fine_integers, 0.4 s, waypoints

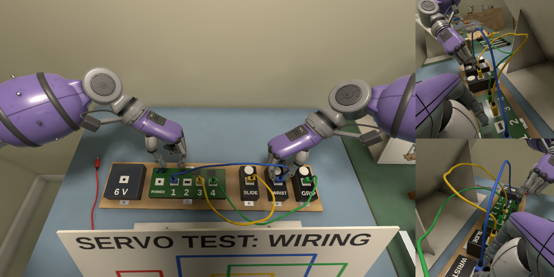R 299 -180 888, -41 2 -91, -5 100 5, 3, tips 17 35 123, 16 61 125, 7 45 63, -10 43 56. L 326 90 908, -40 -8 -91, -1 100 -8, 14, tips 15 -26 124, 15 -67 125, 7 -43 74, -10 -40 66. Base. Head 0 59. Camera 137 0 1340, 52 0 -86, 0 -100 0
29895,-17961,88811,792,-27182,-481,285,1706,3475,12348,1567,6056,12546,692,4464,6278,-1047,4258,5618,32599,8991,90786,-139,-27233,1100,1400,1463,-2637,12383,1525,-6738,12542,653,-4336,7402,-1015,-4044,6590,0,0,0,7,10280

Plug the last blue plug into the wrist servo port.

29706,-18260,88296,-1531,-27174,-983,0,1999,7048,10391,2346,2272,10456,681,4470,6351,-1045,4261,5610,32598,8995,90827,-141,-27240,1106,1421,1456,-2566,12385,1525,-6720,12551,639,-4355,7365,-1014,-4044,6600,-11,6,1,7,10272
